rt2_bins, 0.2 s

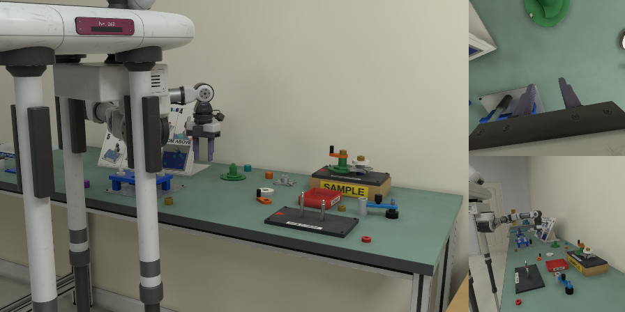R 631 177 106, 0 0 -100, 22 -97 0, 46. Base. Camera -621 -1086 500, 73 65 -21, 67 -75 1

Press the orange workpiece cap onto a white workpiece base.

0 161 114 128 128 128 128 149 128 128 128
